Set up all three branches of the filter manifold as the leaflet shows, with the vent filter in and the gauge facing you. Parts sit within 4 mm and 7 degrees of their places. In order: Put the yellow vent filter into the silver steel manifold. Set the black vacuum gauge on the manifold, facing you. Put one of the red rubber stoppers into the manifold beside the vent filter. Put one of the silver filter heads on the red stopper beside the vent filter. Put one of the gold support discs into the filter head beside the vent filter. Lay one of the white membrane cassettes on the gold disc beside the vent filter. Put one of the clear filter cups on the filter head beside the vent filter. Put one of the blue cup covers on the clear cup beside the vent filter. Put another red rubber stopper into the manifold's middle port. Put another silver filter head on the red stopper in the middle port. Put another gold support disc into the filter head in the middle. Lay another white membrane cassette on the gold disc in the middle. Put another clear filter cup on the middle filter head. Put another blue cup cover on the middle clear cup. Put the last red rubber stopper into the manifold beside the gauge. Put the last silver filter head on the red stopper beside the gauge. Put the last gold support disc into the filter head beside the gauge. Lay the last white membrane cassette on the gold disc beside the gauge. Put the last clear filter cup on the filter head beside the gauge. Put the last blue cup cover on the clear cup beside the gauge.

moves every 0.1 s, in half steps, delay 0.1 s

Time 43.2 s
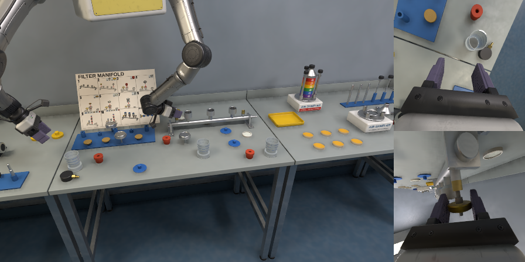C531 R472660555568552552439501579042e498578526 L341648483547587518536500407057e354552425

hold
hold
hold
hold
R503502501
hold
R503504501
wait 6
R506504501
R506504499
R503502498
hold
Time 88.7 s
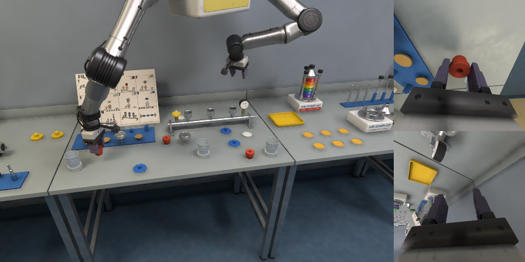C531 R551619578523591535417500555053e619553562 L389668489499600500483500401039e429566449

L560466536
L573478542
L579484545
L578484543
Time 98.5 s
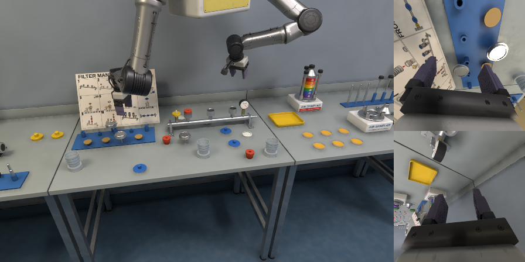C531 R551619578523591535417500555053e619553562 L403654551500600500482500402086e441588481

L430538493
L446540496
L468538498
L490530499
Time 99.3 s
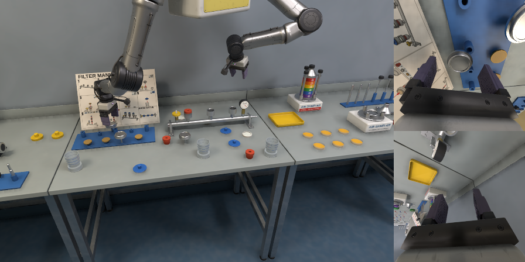C531 R551619578523591535417500555053e619553562 L386667550500600500482500402086e432587491

hold
L499502498
L498506497
L496510498
L496510500
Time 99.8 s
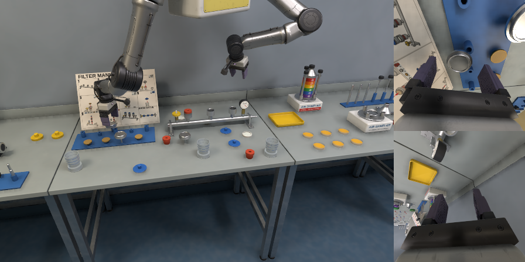C531 R551619578523591535417500555053e619553562 L386667549500600500482499402086e432587491

L497510499
L499510498
L499512498
L498512501498498501500
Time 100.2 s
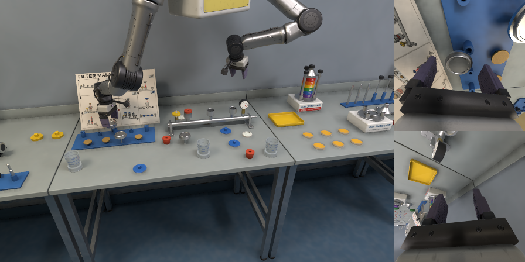C531 R551619578523591535417500555053e619553562 L385670549500600500482500402086e431588492

L498510501
L500510500500500500500
L499510498
L500510500
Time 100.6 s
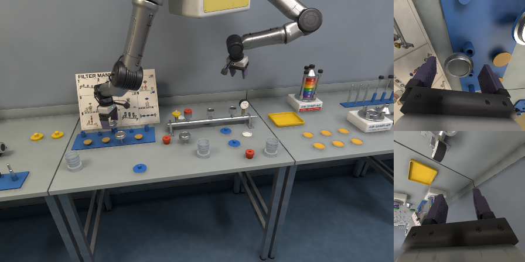C531 R551619578523591535417500555053e619553562 L385672549499600499483499401086e431588494

L500512500
L500512500
L500510500
L500508500
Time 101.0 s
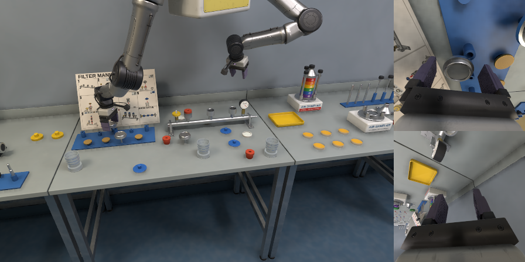C531 R551619578523591535417500555053e619553562 L385675549499600499483499402086e431588495

hold
hold
hold
L498500501500500500484
L499500503500500500460
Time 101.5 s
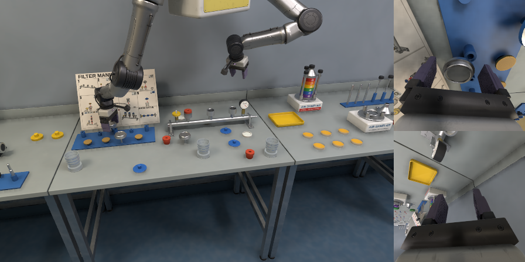C531 R551619578523591535417500555053e619553562 L385676549499600499483499402086e431588496

L499500503500500500460
L500500500500500500460
hold
L500500500500500500460
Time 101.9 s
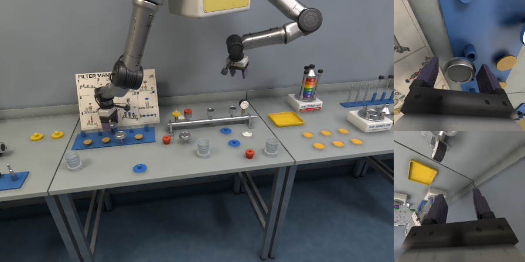C531 R551619578523591535417500555053e619553562 L385676549499600499483499402074e431588496

L500500500500500500460
L500500500500500500460
L500500500500500500490
L500500500500500500490
L500500500500500500490
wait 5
L500484500
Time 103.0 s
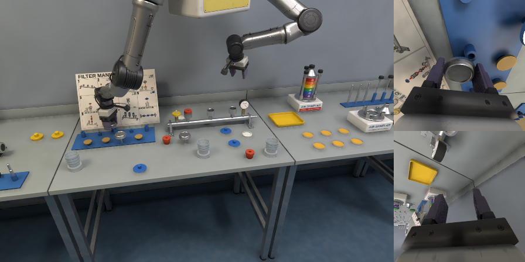C531 R551619578523591535417500555053e619553562 L385676549499600499483499402057e431588496

L500466500e495494477
L504448500
L512434500
L528434499
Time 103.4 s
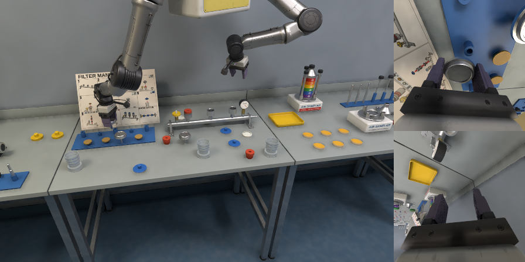C531 R551619578523591535417500555053e619553562 L385669549499600499483499402057e431587492

L545444501
L564456501
L578464501
L585468502
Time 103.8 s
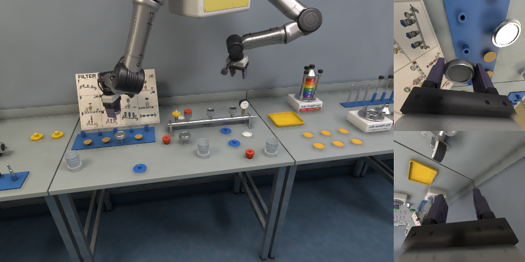C531 R551619578523591535417500555053e619553562 L394656549499600499483499402057e436587483

L585468502
L584468503
L585468504
L585470504
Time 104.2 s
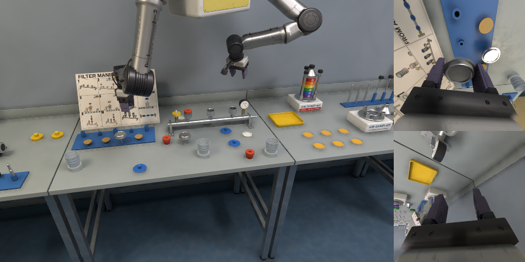C531 R551619578523591535417500555053e619553562 L413649549499600499483499402057e446587476

L586470503
L588474505
L586480506e543500490
L588486509
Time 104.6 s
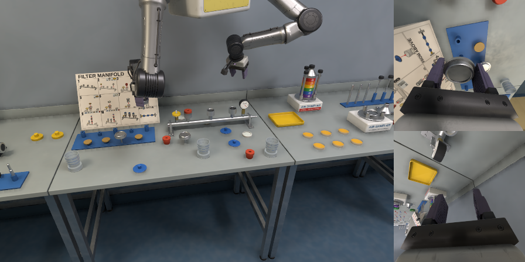C531 R551619578523591535417500555053e619553562 L432643550499600499483499402057e457587473

L588490509
L592494512
L592498512
L592498512
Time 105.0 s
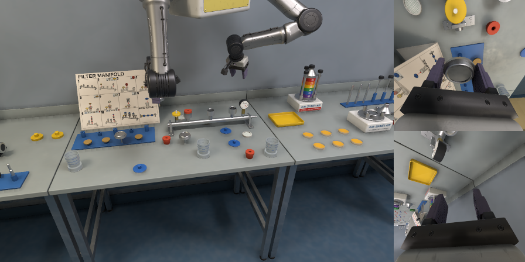C531 R551619578523591535417500555053e619553562 L452640552499600499483499402057e468587473

L591496510
L588500509
L585508509502500499500e544494506
L577516511
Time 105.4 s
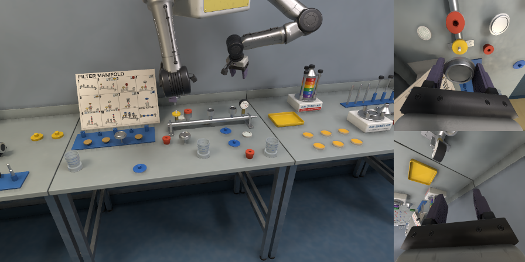C531 R551619578523591535417500555053e619553562 L471640555499600499483499402057e480586474

L561522512
L539524509
L517522501
L503512498
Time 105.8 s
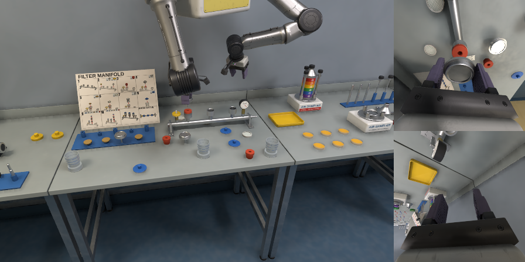C531 R551619578524591535417500555053e619553562 L485645557499600500483500402057e487586476

hold
hold
L498500501
L497502499
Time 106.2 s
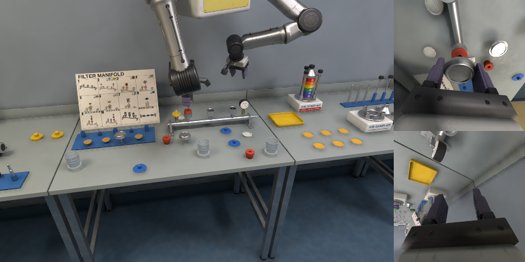C531 R551619578523591535417500555053e619553562 L485646557500600500483500402057e487586476

L497502499
L498504501
L500504500
L500504500
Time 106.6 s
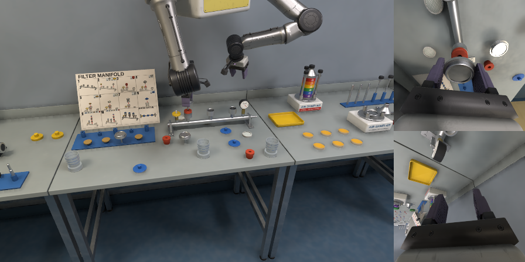C531 R551619578523591535417500555053e619553562 L485647557500600500483500402057e487586476

L502506499
L500506500
L500504500
L500504500
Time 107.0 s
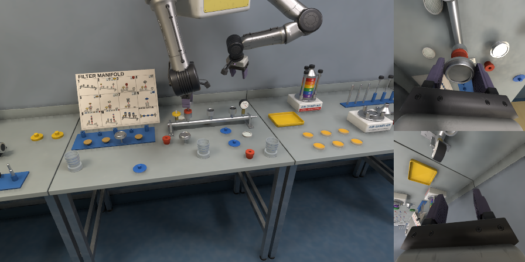C531 R551619578523591535417500555053e619553562 L485649557500600500483500402057e487586476

L500506500
L500508500
L500510500
L500510500
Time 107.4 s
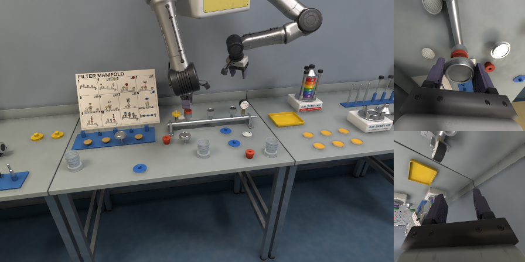C531 R551619578523591535417500555053e619553562 L485650557500600500483500402057e487586477

L500508500
L501508502
L501510502
L500510500
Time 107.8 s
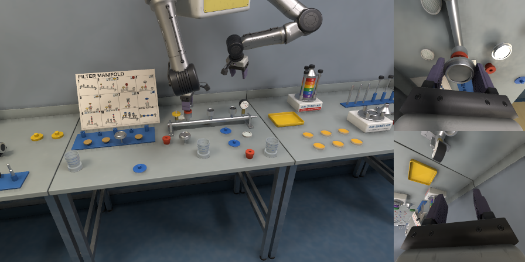C531 R551619578523591535417500555053e619553562 L485653557500600500483500402057e487586477

L500508500
L500508500
L500508500
L500508500
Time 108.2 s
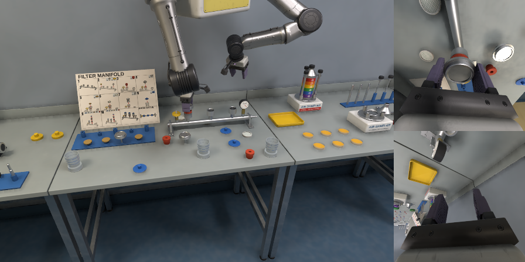C531 R551619578523591535417500555053e619553562 L485655557500600500483500402057e486587478

L500508500
L500506500
L500500500
hold
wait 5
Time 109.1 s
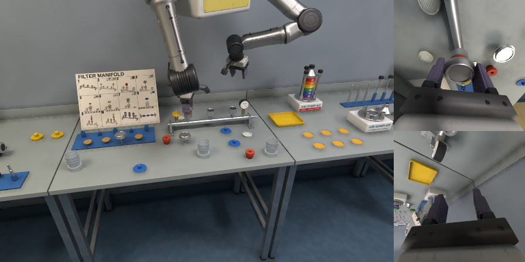C531 R551619578523591535417500555053e619553562 L485656557500600500483500402057e486587478

L500502500
L500506500
L500508500
L500510500
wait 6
L500512500
L500514500
L500516500
hold
hold
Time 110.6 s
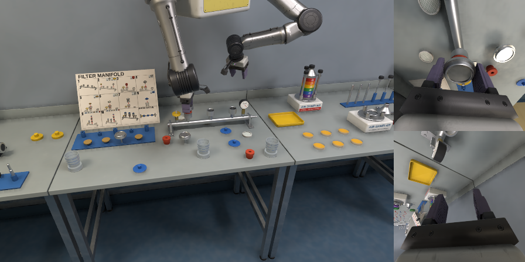C531 R551619578523591535417500555053e619553562 L485656557500600500482500402057e486587478

L500516500
hold
hold
L500516500
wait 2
L501500502500500500500
L500504500
L500512500
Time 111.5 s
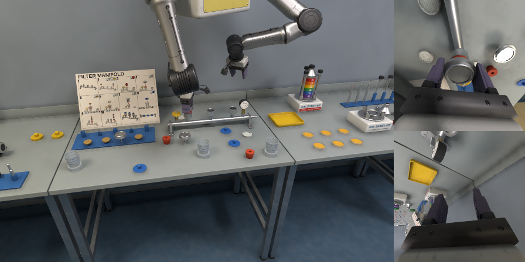C531 R551619578523591535417500555053e619553562 L485656557500600500482500402057e486587478

L500500500
hold
hold
hold
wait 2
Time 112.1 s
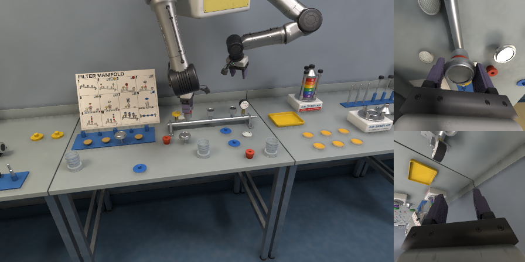C531 R551619578523591535417500555053e619553562 L485656557500600500482500402057e486587478

L499500498
hold
L499498498
hold
L500498500
L500498500
hold
L500498500
hold
L500498500
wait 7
L502500499
L502502499
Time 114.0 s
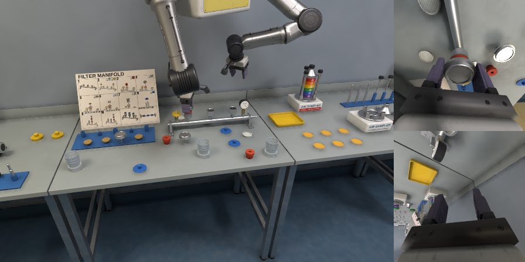C531 R551619578523591535417500555053e619553562 L485656557500600500482500402057e486587478

hold
L500502500
hold
hold
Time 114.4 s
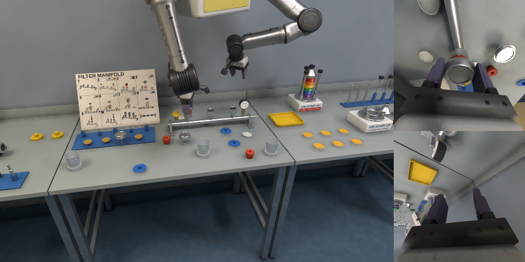C531 R551619578523591535417500555053e619553562 L485656557500600500482500402057e487587478

L502500499
hold
L501502497
hold
L500500500
hold
L502500499
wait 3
L501500497500500500514
L501500497500500500513
hold
hold
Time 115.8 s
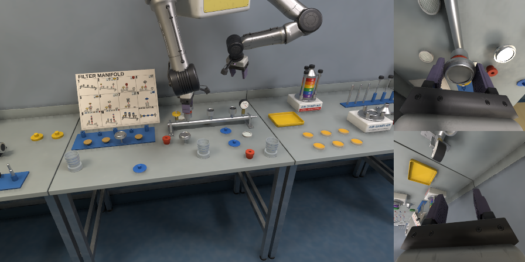C531 R551619578523591535417500555053e619553562 L485656556499600500482500402057e487586478

hold
hold
hold
hold
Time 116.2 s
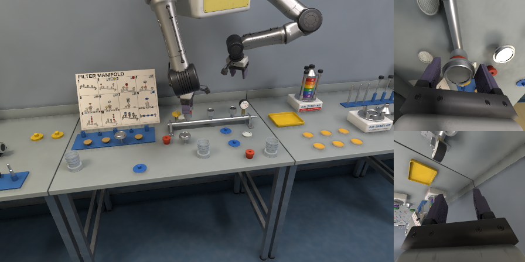C531 R551619578523591535417500555053e619553562 L485656556500600500482500402070e487586478

L500484500
L498468501
L486458497497500499500
L470456493
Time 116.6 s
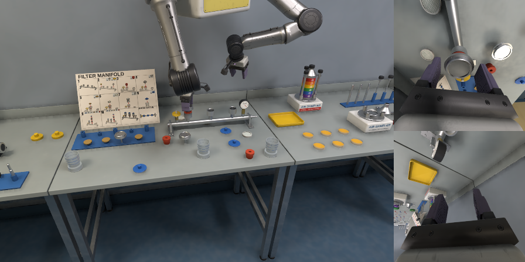C531 R551619578523591535417500555053e619553562 L484651556500600500482500402070e487586477

L450462488
L436474483
L422488480
L415498477e445502480
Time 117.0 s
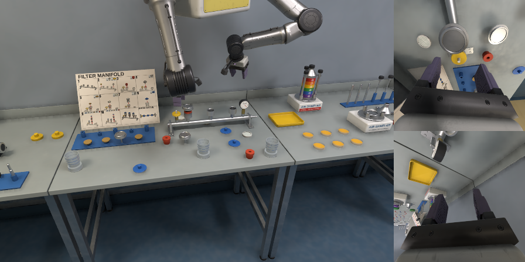C531 R551619578523591535417500555053e619553562 L473644553500600499482499402070e483586474

L414506475
L415510472
L417514471
L415514472
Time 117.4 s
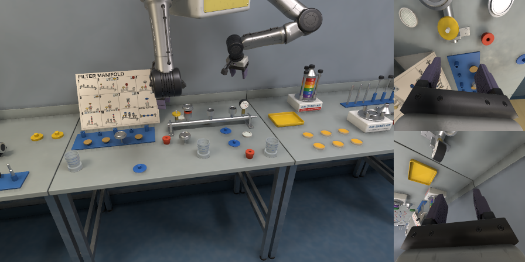C531 R551619578523591535417500555053e619553562 L454646547500600499482499402070e472586469

L412514474
L413516476500500500488e443494488
L415516477
L419516475
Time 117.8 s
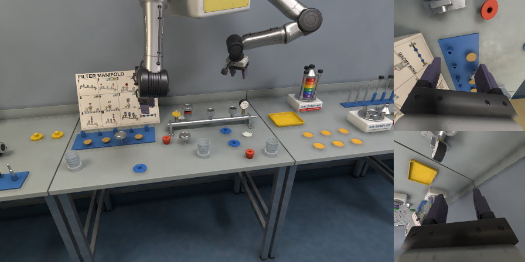C531 R551619578523591535417500555053e619553562 L435649542500600499482499402070e460585466

L417514471
L414512471
L412514472
L414516475
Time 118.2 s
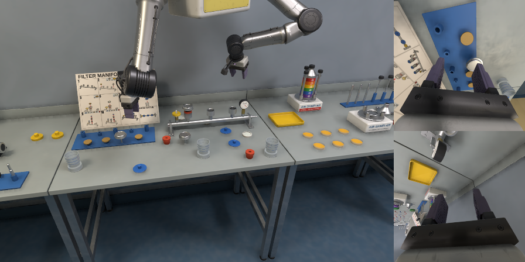C531 R551619578523591535417500555053e619553562 L416652536500600499482499402058e449583465

L417514476
L416510474
L413510473
L414512475
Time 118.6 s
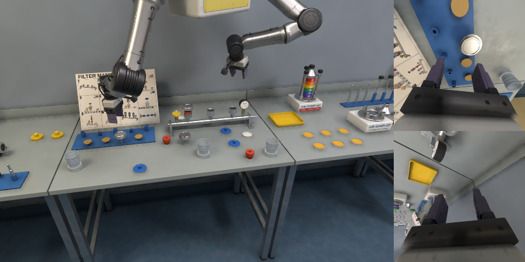C531 R551619578523591535417500555053e619553562 L398655530500600499482499402058e439581465

L417518476
L419522475
L422528475
L424534476
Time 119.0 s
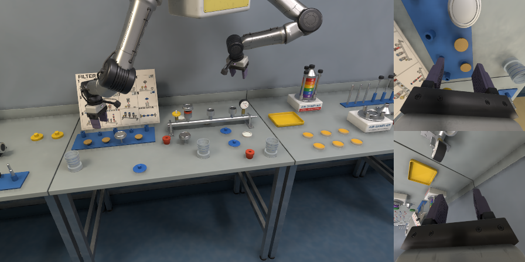C531 R551619578523591535417500555053e619553562 L379660525500600499482499402058e430580469

L434542480
L445548482
L462556488
L475558494
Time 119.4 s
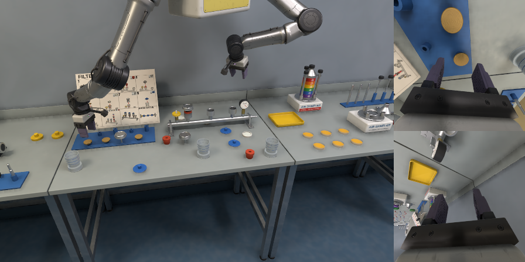C531 R551619578523591535417500555053e619553562 L365669520500600499482499402058e422580478

L489550497
L499536498
L502520499
L500506500
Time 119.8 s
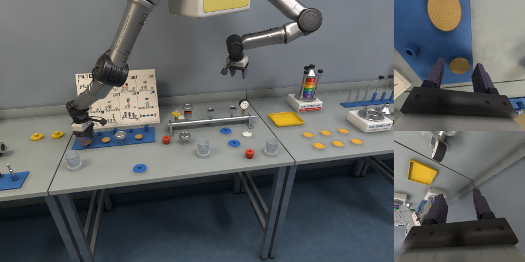C531 R551619578523591535417500555053e619553562 L363679520500600499482499402058e419581489

hold
hold
L502506499500500500495
L499508498500500500460
